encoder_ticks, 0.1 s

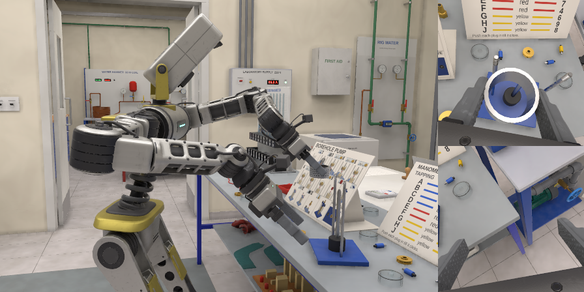R joints 79 90 -90 128 47 -49 -125, 453 -360 186, 72 0 -69, 0 -100 0, 110. L joints 105 9 -103 96 -122 80 96, 537 -19 253, 71 5 -70, 6 -100 0, 56. Torso joints 404. Base. Camera 382 -1194 476, -12 98 -13, 99 13 1
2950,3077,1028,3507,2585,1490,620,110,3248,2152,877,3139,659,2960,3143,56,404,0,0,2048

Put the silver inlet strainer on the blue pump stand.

2950,3077,1028,3508,2584,1490,620,110,3243,2101,888,3057,664,2947,3111,47,404,0,0,2048
